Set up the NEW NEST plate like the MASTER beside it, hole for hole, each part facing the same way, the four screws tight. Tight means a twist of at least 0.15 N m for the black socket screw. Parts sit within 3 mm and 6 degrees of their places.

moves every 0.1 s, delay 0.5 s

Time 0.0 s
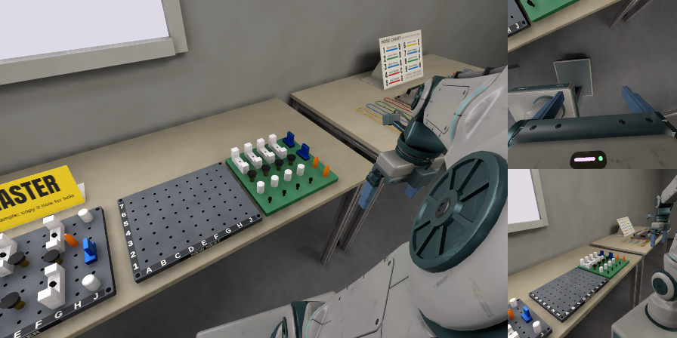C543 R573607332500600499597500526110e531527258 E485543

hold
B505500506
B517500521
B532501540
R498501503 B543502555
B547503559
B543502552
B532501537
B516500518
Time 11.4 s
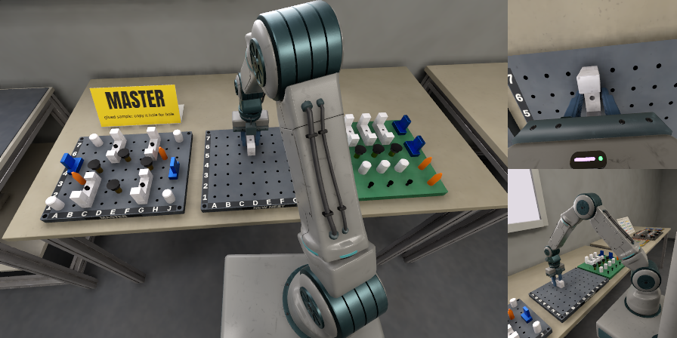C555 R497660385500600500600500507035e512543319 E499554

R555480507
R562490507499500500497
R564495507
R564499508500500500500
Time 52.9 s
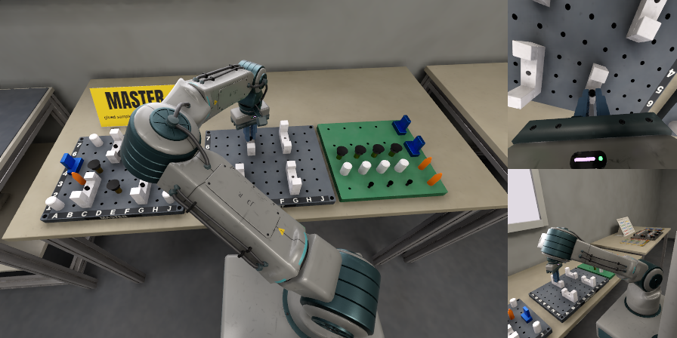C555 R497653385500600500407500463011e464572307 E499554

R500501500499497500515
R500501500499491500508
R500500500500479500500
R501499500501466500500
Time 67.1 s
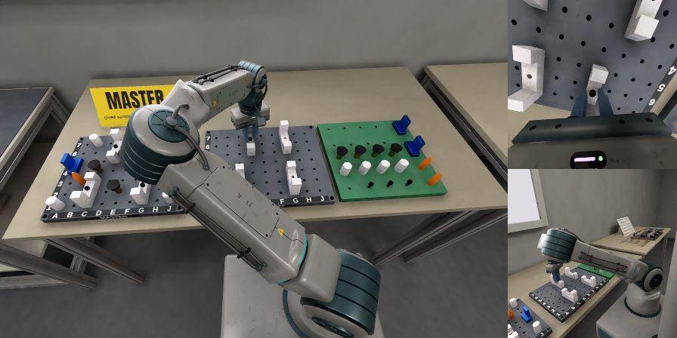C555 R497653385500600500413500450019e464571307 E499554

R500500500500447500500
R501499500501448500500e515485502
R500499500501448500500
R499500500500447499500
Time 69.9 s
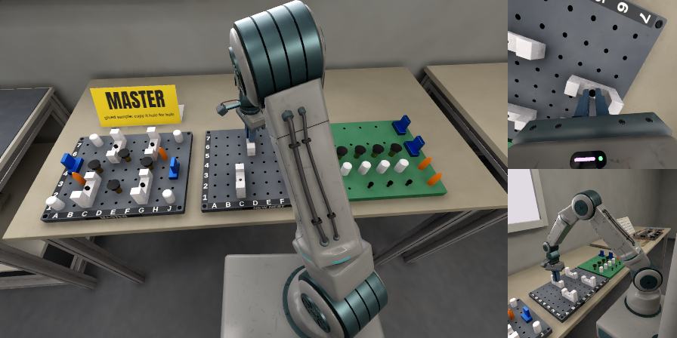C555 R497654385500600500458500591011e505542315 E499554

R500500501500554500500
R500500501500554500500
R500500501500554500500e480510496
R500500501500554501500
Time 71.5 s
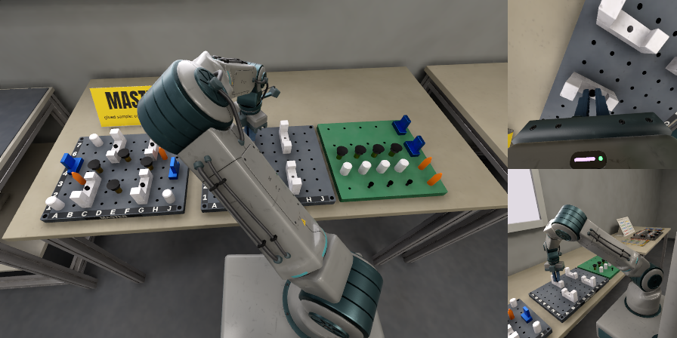C555 R497654385500600500552500415010e477557308 E499554

R500500501500553500500
R500501501500553500500e487518499
R500501501500551500500
R500500500500544500500e490516500
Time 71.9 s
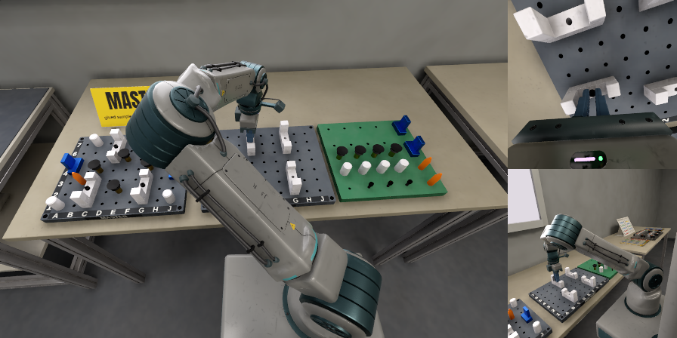C555 R497654385500600500478500403010e470563307 E499554

R500500500500535500500
R500500500500520500500
R500500500500507500500
hold
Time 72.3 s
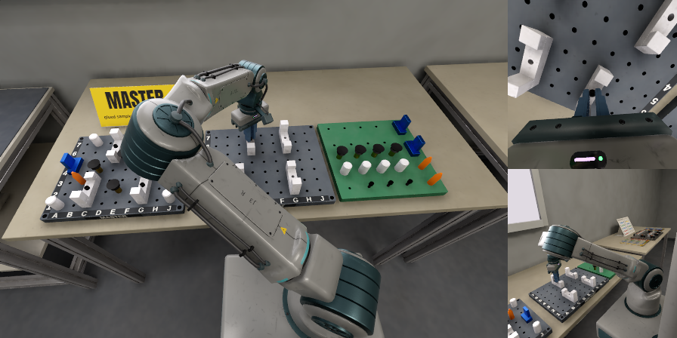C555 R496653385500600500416500446010e464571307 E499554

hold
R500501500500497500514
R500501500500491500509
R501500500500478500500
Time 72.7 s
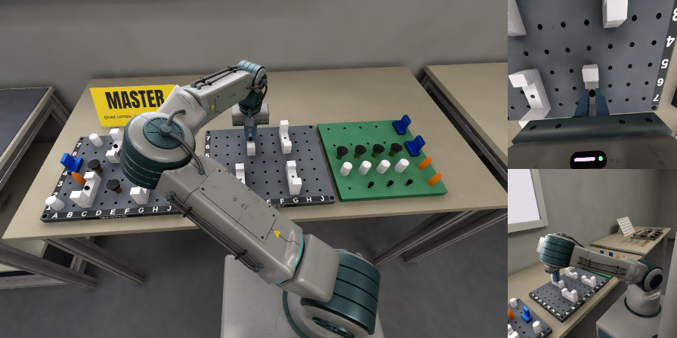C555 R497653385500600500400500494010e462575306 E499554

R501499500500466500500e506491501
R500499500500456500500
R499500500501449500500
R500500500501446500500e511483501
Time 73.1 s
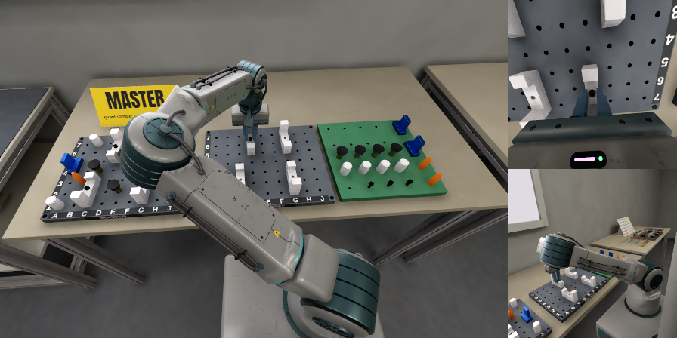C555 R496654385500600500400500493025e461575306 E499554

R501499500500446500500
R500500501500446500500
R500500500501446500500e514484501
R500499499501446500500
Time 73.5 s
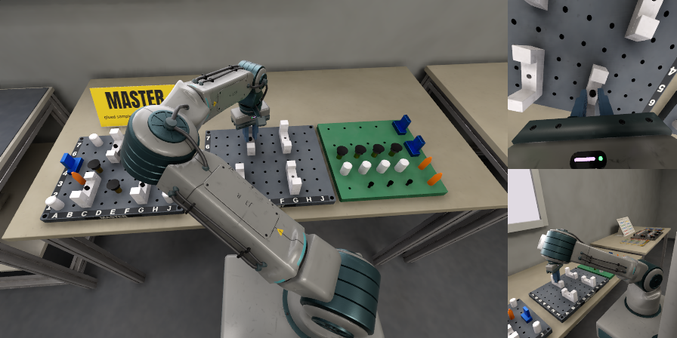C555 R497654385500600500414500450019e464571307 E499554

R500499500500446499500
R501499501500446500500e516485503
R501500500500446500500
R500500499501446500500
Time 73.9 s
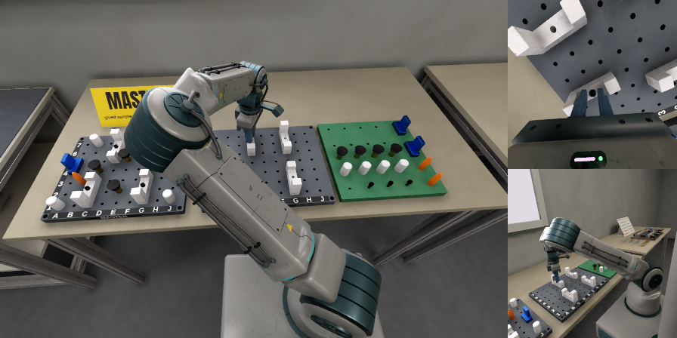C555 R497654385500600500475500403019e470564307 E499554

R500500500501446500500
R500499500500446500500e517489503
R500500501500446499500
R500500500501446499500
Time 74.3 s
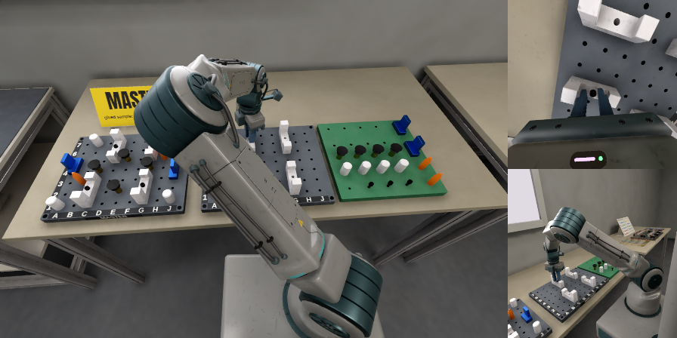C555 R497654385500600500552500415019e476557308 E499554

R500499500501446500500
R500499500500446500500e517491504
R500500500500447500500
R500500500500455500500
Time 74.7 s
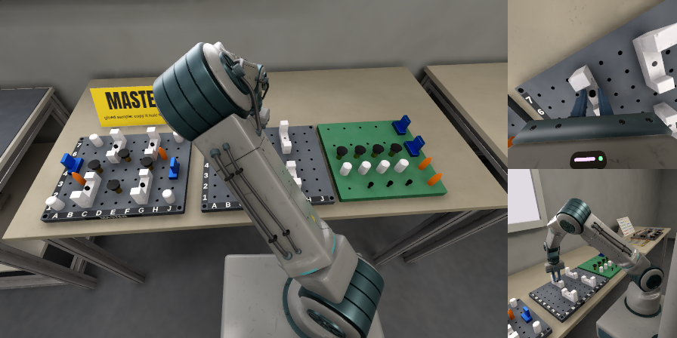C555 R496654385500600500598500478019e484551310 E499554

R501499500500466500481
R500500500
R499500500500501500500
R500500501501521500500e490504497
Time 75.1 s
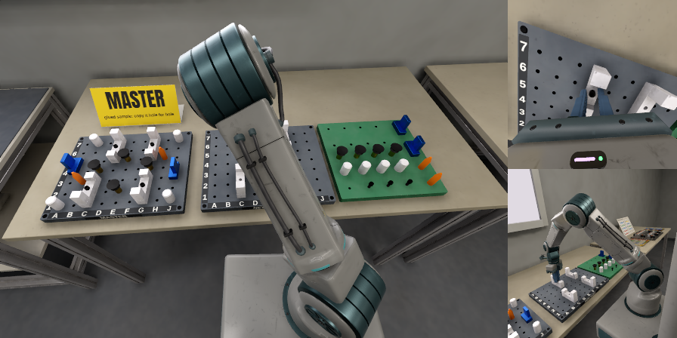C555 R496654385500600500584500554019e492547311 E499554

R500500501500536500500
R500500501500546500500
R500501501500552500500
R500501501500555500500e479510495
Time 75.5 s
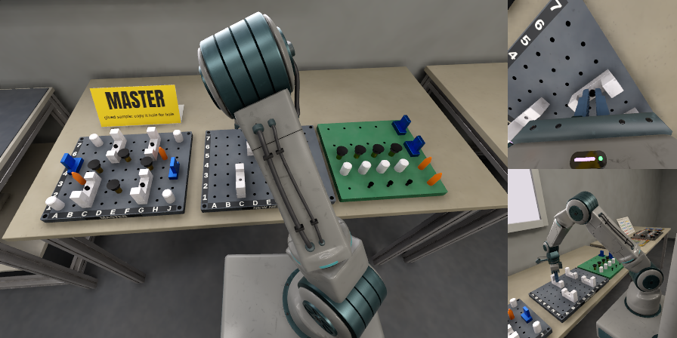C555 R496654385500600499548501588011e497545313 E499554

R500501501500556500500
R500501501500556500500
R500501501500556500500e479514496
R500501501500556500500
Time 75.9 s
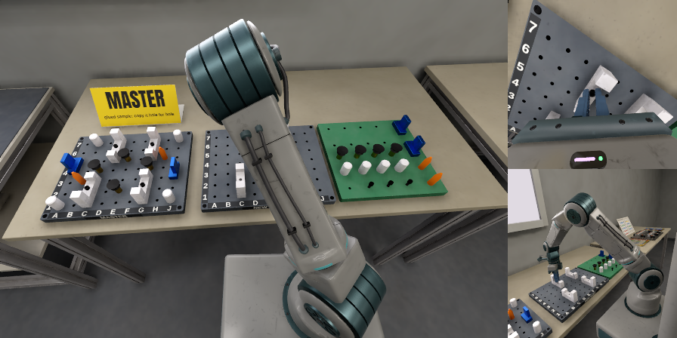C555 R497654385500600500581500559010e493547311 E499554

R500501501500556500500
R500501501500556500500e480517497
R500501501500556500500
R500501501500556500500e481518497
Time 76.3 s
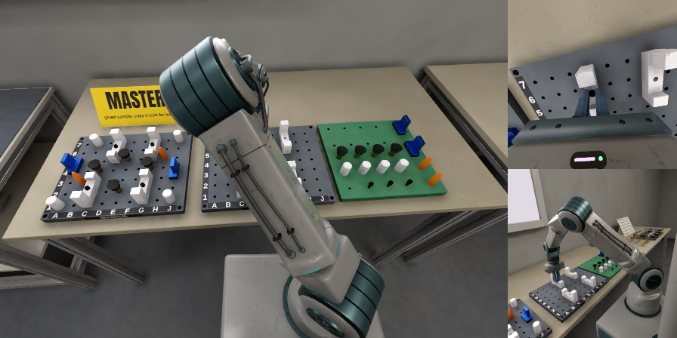C555 R497654385500600500599500483010e485551310 E499554

R500501501500554500500
R500501501500547500500e485516498
R500501501500536500500
R500501501500521500500
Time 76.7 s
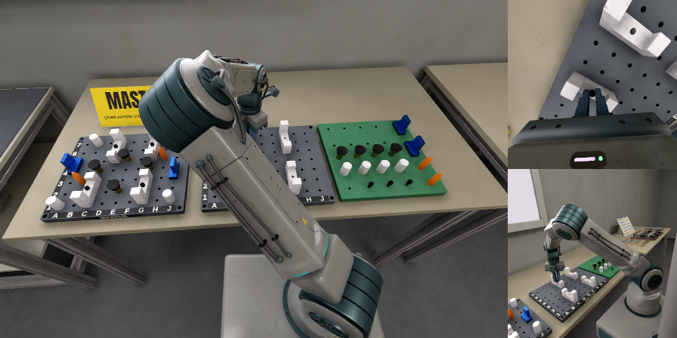C555 R497654385500600500556500417010e477557308 E499554

hold
hold
hold
R500501500500509500500
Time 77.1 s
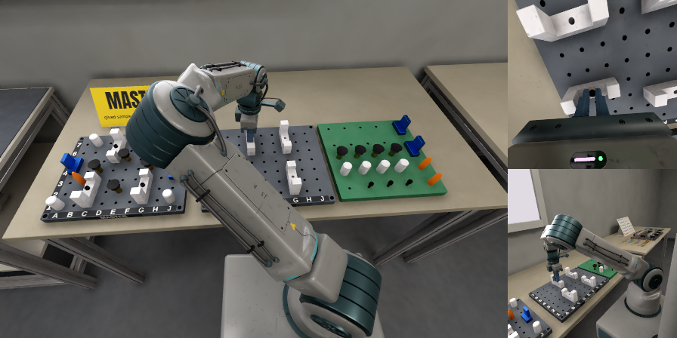C555 R497654385500600500477500403010e469565307 E499554

R500501500500518500500
R500501500500522500500e493509499
R500501500500522500500
R500501500500522500500
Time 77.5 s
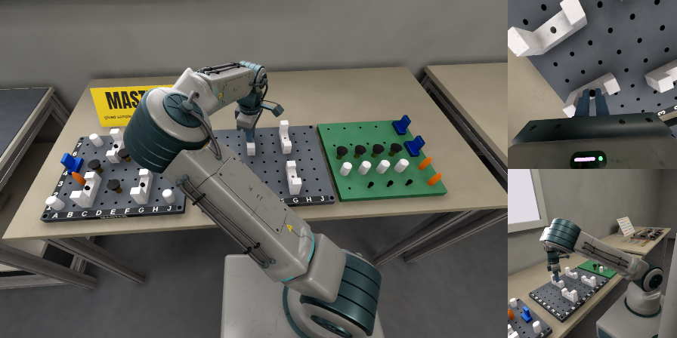C555 R497654385500600500466500406010e469565307 E499554

R500501500500523500500
R500501500500523500500
R500501500500523500500e493510500
R500501500500523500500
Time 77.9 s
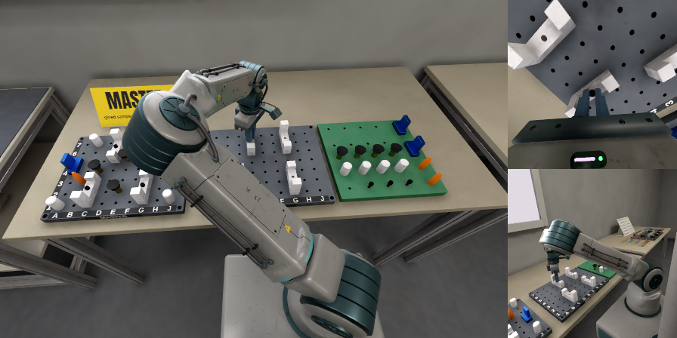C555 R497654385500600500448500415010e467567307 E499554

R500501500500522500500
R500500500500500500500
hold
hold
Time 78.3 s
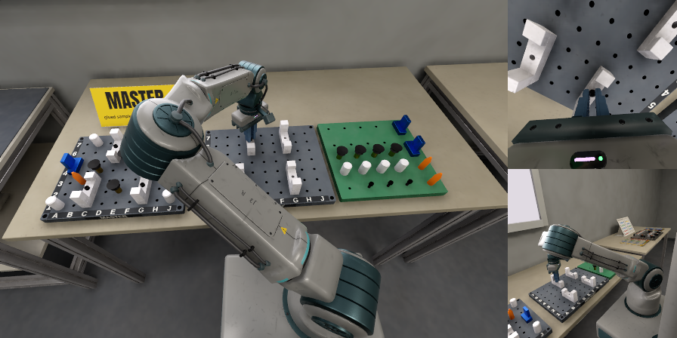C555 R497654385500600500421500439010e464571307 E499554

hold
hold
R500500500500500500514
R500500500500500500509
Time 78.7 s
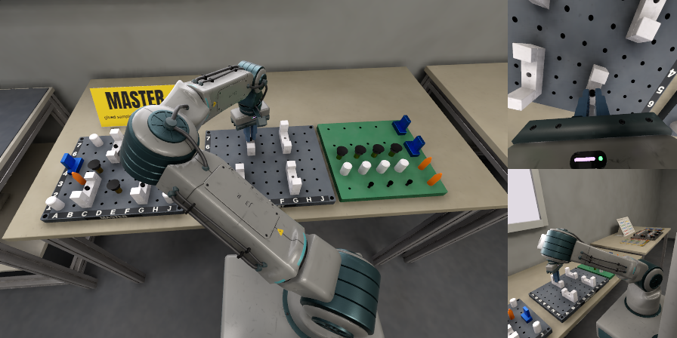C555 R497654385500600500412500452011e464572306 E499554

hold
R501493499
R503483499
R512475495500495500500
R524472489500489500505e511479493
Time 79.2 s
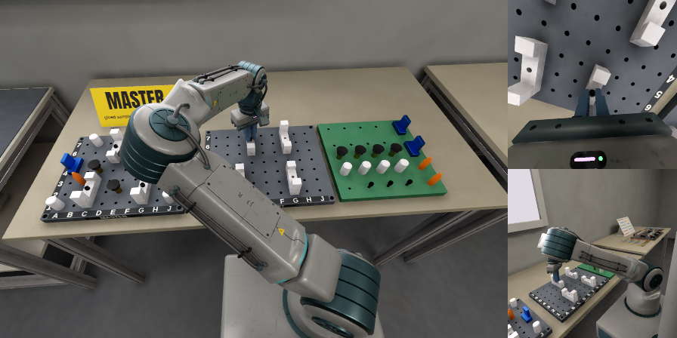C555 R497654385500600500414500449022e464571306 E499554

R538475482500479500500e517473492
R549483477500468500500e524467494
R553491476500461500500e530465496
R551496476500458499500e533467497
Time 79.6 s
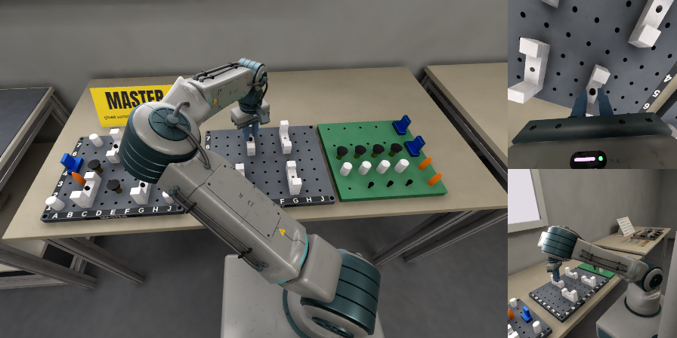C555 R497650385500600500414500449019e465569306 E499554

R546499478500457499500e535469497
R544500479500457499500e537471498
R543500480500457500500e539473497
R542499480500457500500e541475496
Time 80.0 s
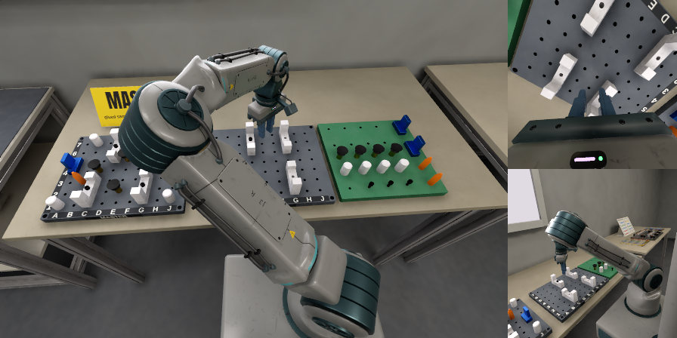C555 R515640376500600500439500421024e475554302 E499554

R541499480500457499500e542477495
R541500480500457499500e542479494
R541500480500457499500e541482494
R543500480500457499500e540485494
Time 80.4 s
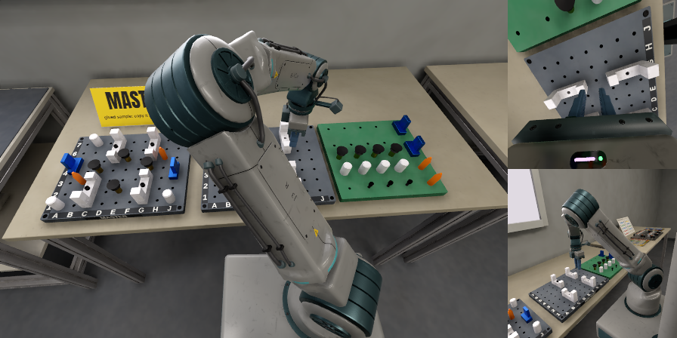C555 R532640368500600500489500401024e487544302 E499554

R545500479500457499500e539488494
R547500478500457500500e538491494
R546500478500461500500e533493496
R543501479500467499500
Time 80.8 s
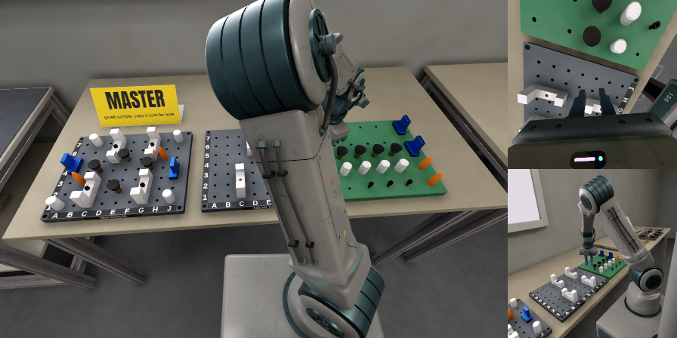C555 R551640358500600500557500418024e510532299 E499554

R537503483500474499500
R530504486500481499500
R521505490500487499500
R513506493500492500500
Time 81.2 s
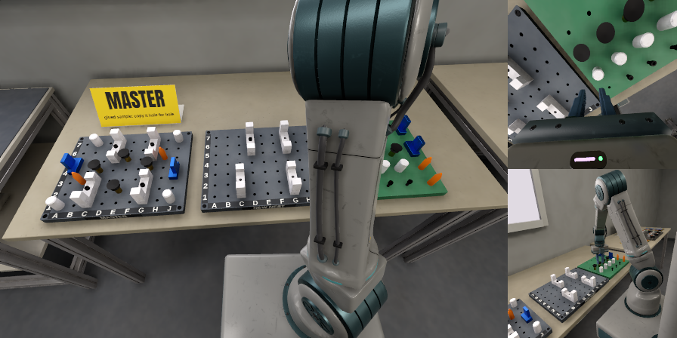C555 R568640351500600500592501460024e522529297 E499554

R507505497500496500500
hold
hold
hold
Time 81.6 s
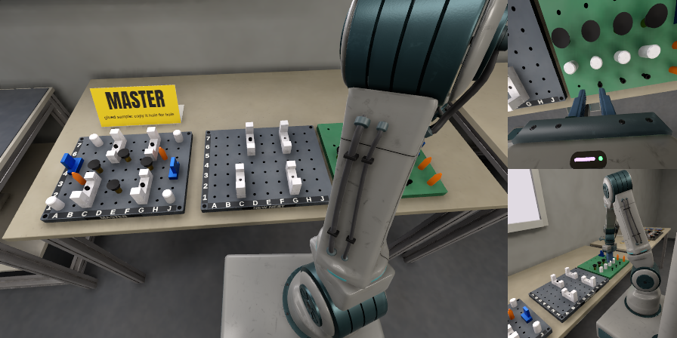C555 R584641343500600500600500499024e532528297 E499554

hold
R500504500
R499510499
R499518499
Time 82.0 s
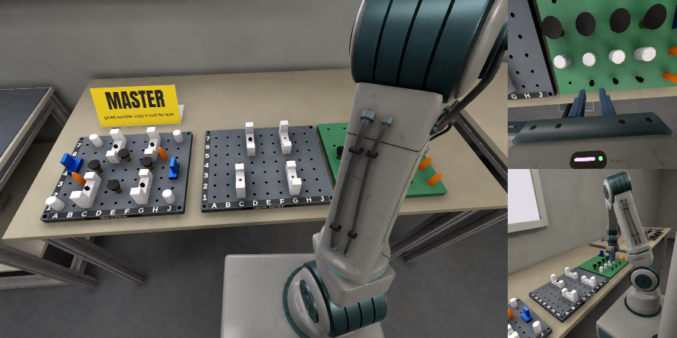C555 R588643341500600500600500507024e534528299 E499554

R500522500
R500524500
R500522500
R500515500
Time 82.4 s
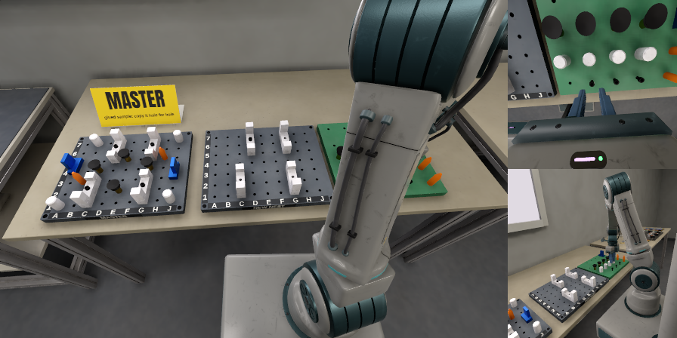C555 R588645341500600500600500507024e534529300 E499554

R500509500
hold
R500501500500500500476
hold
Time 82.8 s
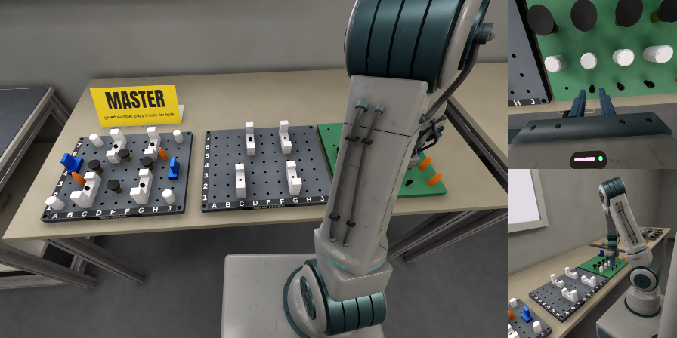C555 R587653341500600500600500507024e536531306 E499554

hold
hold
R500498500
R500488500
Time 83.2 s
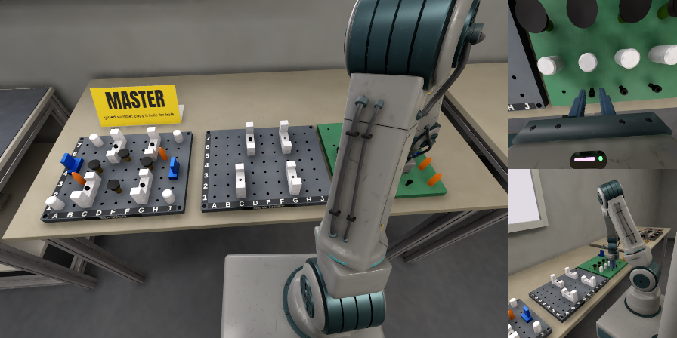C555 R588657341500600500600500507024e537533309 E499554

R499476500e491492483
R495462503e488487472
R488454508500496500500e490485465
R475460518499481500500
R463472528499465500500
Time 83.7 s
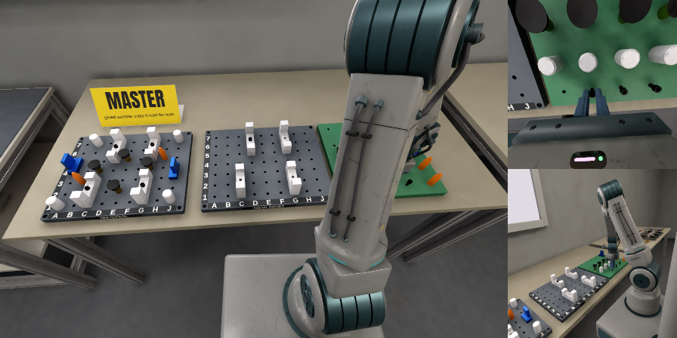C555 R588656341500600500600500507011e537533309 E499554

R458485532500457499500
R460493530500454500500
R464497527500454500500
R466499526500454500500
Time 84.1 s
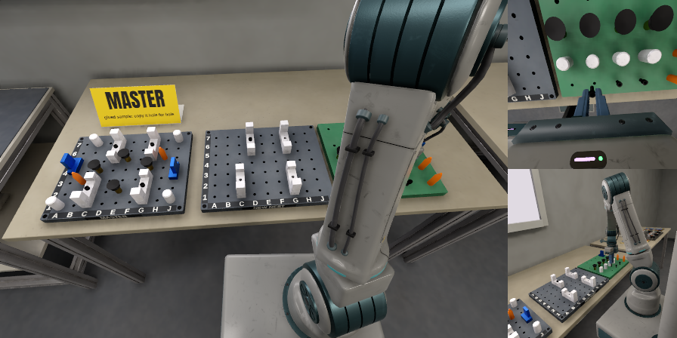C555 R585642343500600501600500509011e533528298 E499554

R467500525501454501500
R467500524501454501500e493505510
R468500525501454500500e492505511
R466500525500454500500e492506513
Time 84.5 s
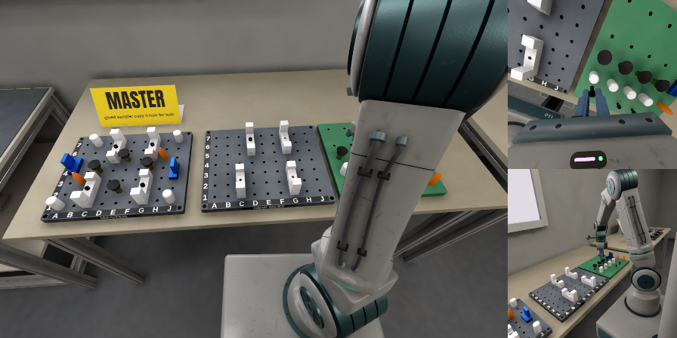C555 R569634355500600500578500562011e531526293 E499554

R465501526500454500500
R464504527501454500500
R463508528501457500500
R463512527500462500500
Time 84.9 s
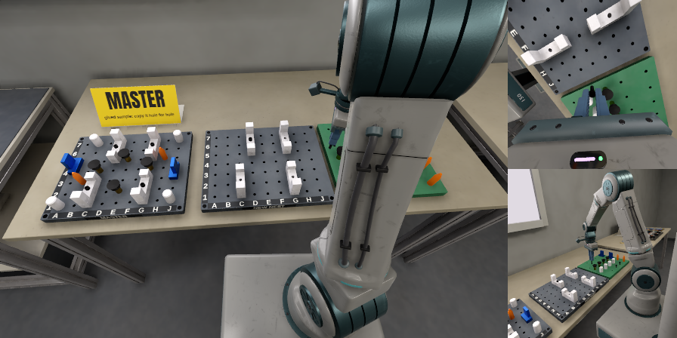C555 R553634367500600500513500599011e527528297 E499554

R470518522500473500500
R479521515501485501500
R490518508501494501500
R496513504
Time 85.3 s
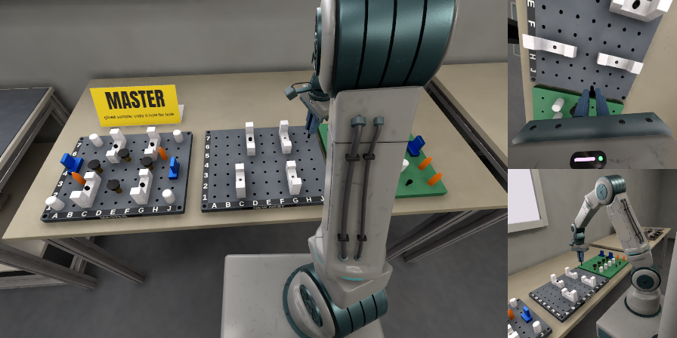C555 R540634377500600500455500589011e525530302 E499554

R499507501
R500502500500500500500
hold
hold
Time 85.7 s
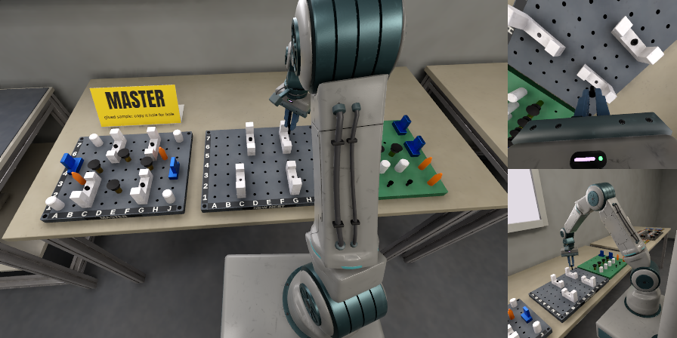C555 R528641386500600500423500563011e522536312 E499554

hold
hold
hold
R500501500
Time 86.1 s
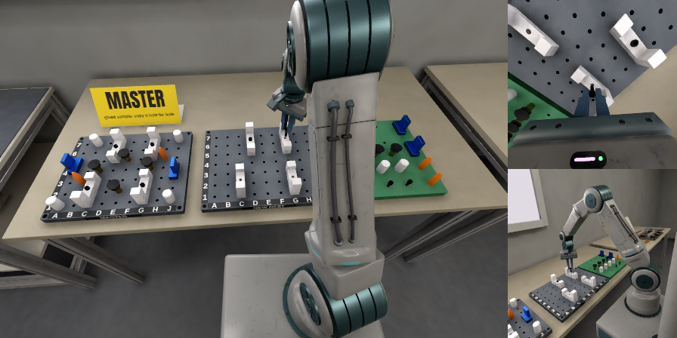C555 R526645387500600500421500562011e521537314 E499554

R500503500
R500504500
R500505500
R500506500
R500506500
R500506500e495502502
R500505500
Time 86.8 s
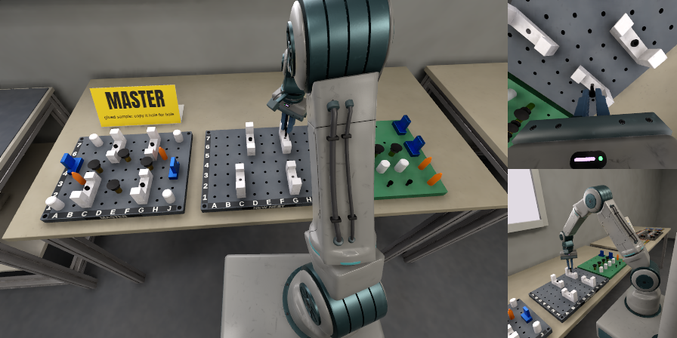C555 R526646387500600500421500562011e521537314 E499554

R500505500
R500506500
R500506499
R500506500
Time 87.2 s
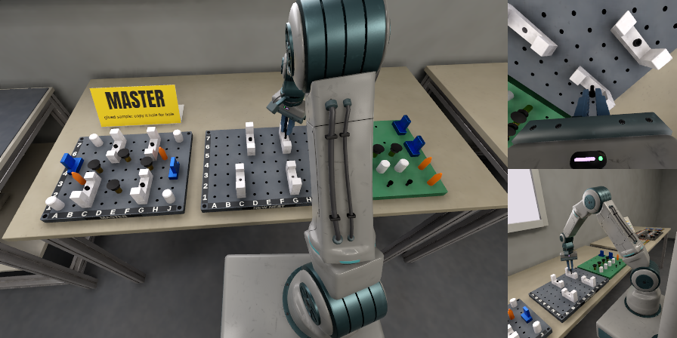C555 R526648387500600500421500562011e521538315 E499554

R500506500
R500506500
R500505500
hold
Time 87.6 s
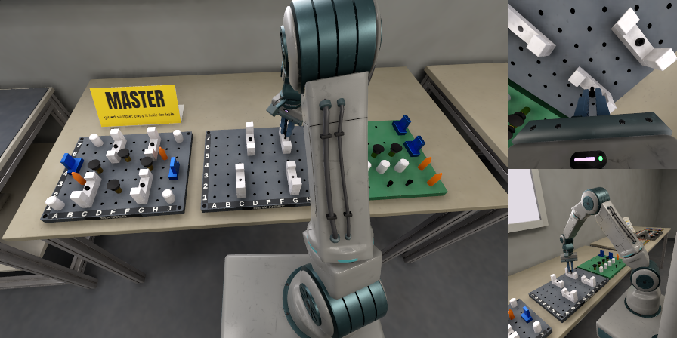C555 R526650387500600500422500562011e520539317 E499554

hold
R500501500500503500500
R500501500500509500500
R500500500500522500500
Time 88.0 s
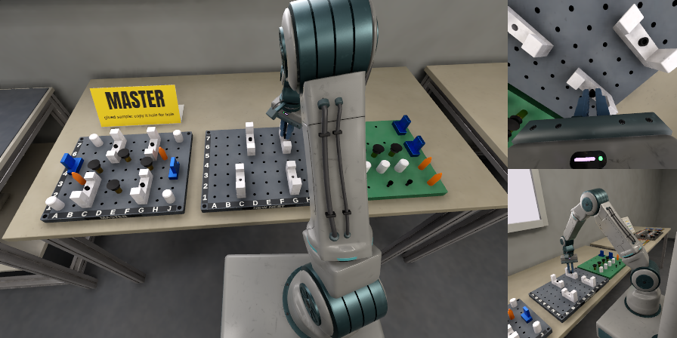C555 R526653387500600500421500562011e520540318 E499554

R500500500500535500500
R500501500500545500500
R500501500500551500500e481505500
R500501500499554500500
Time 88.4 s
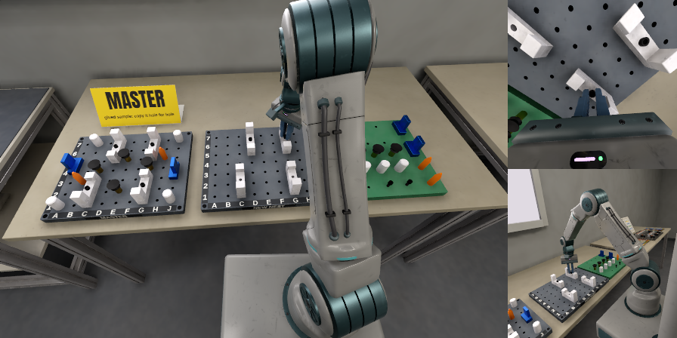C555 R526653387500600500424500564011e519540318 E499554

R500501500499555500500
R500501500500555500500e481507500
R500501500500555500500
R500501500499555501500e479509501
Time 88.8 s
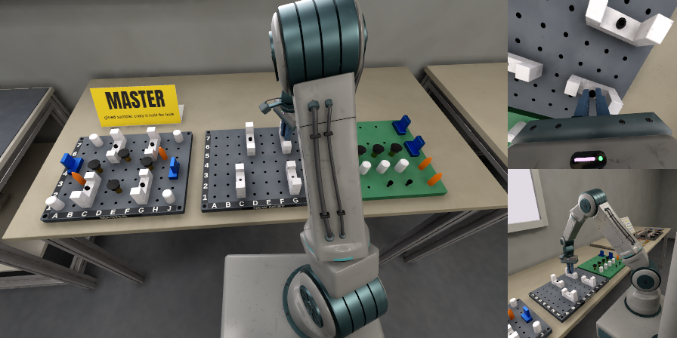C555 R526653387500600500459500591011e516541318 E499554

R500501500500555501500
R500501500500554500500
R500501500499554500500e479512501
R500501500499555500500
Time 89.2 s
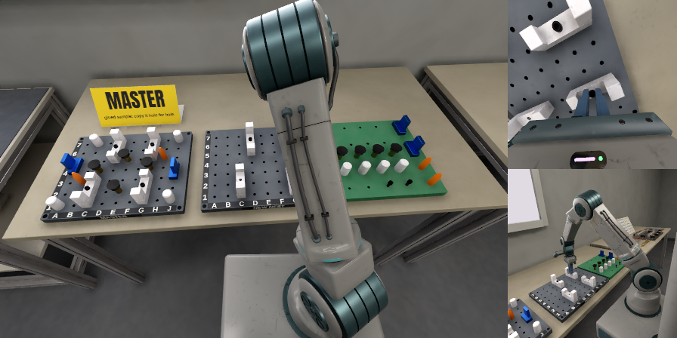C555 R526653387500600500537500593011e508543318 E499554

R500501500499555500500
R500501500500555500500e479515502
R500501500500555500500
R500501500500554500500e480517502
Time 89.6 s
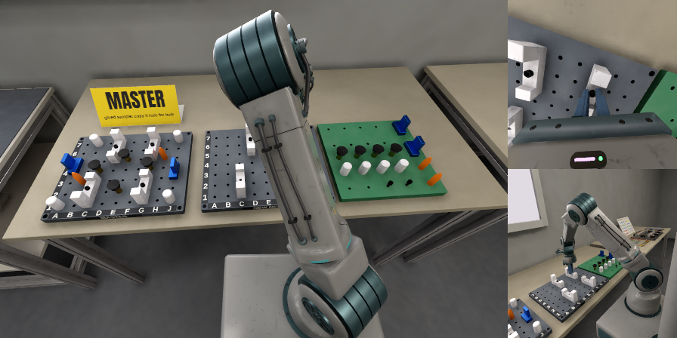C555 R526653387500600500593500537011e500547318 E499554

R500501500500554501500
R500501500500555501500e482519503
R500501500499555500500
R500501500499555500500
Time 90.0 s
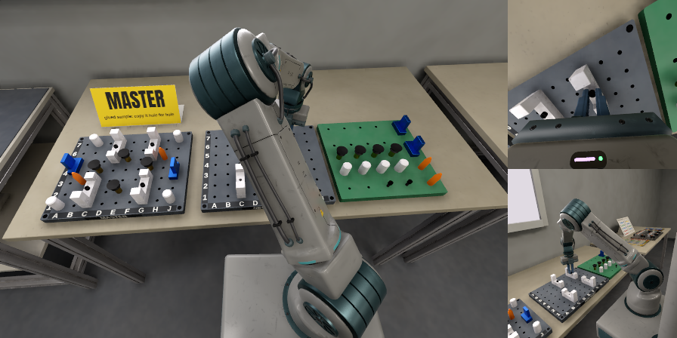C555 R526653387500600500591500459011e491552318 E499554

R500501500500555500500e484519502
R500501500500554500500
R500501500500554500500e486520503
R500501500499555500500
